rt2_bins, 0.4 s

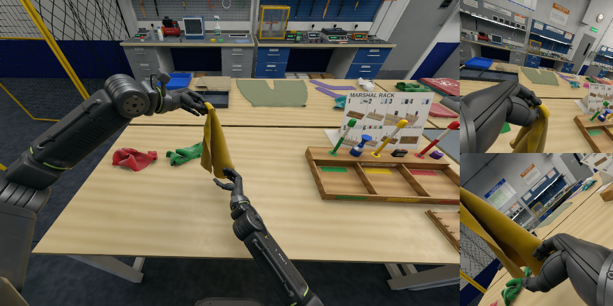R 511 33 142, 59 81 -9, 81 -59 0, 40, tips 13 13 105, 18 66 106, 4 66 105, -11 66 103, -24 68 92. L 576 71 378, 5 -82 -57, -100 -7 0, 0, tips 10 -45 99, 20 -43 104, 3 -52 105, -11 -44 102, -23 -46 92. Base. Head 0 45. Camera 134 1 636, 71 0 -71, 0 -100 0

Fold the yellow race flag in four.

0 144 150 128 128 128 128 125 128 128 128 128 128 128 128 128 128 128 128 128 128 128 128 128 128 128 128 128 128 255 128 128 128 128 128 128 128 128 128 128 128 128 128 128 128 128 128 128 128 128
